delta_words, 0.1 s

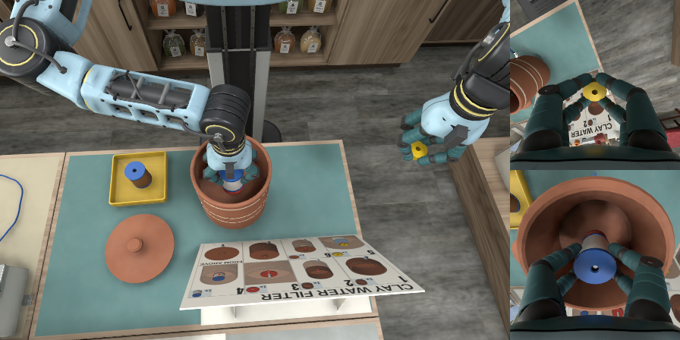R -33 603 256, 0 100 0, 100 0 6, 35, tips 19 -25 130, 19 26 131, -19 26 131, -19 -25 131. L 304 468 249, 0 100 0, 95 0 -32, 4, tips 20 8 129, 19 -12 130, -19 -13 130, -19 11 130. Base. Camera 818, 3 92 40, 100 -3 0

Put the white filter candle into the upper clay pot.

R left 1 down 8 close 15t499513497i501477492m501476491r501524491 L right 0 close 4t499493497i500512494m500514494r500486493 B500500500
